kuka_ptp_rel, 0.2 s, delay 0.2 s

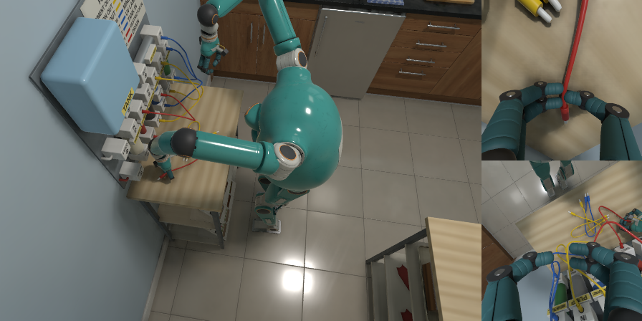R joints 150 72 -105 111 135 -86 -4, 351 -151 1202, 1 5 -100, 42 91 5, 20, tips 0 -19 130, 12 18 131, -12 18 131. L joints 123 36 -144 87 -40 36 165, 520 176 854, 3 -1 -100, -65 76 -3, 0, tips 0 11 130, 12 -6 132, -12 -5 131. Torso joints 473. Base. Camera 94 749 2109, 7 -48 -88, -99 -15 0

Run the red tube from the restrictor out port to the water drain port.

L: PTP_REL {A1 1.48, A2 1.66, A3 0.19, A4 1.62, A5 -0.23, A6 0.36, A7 -1.14}
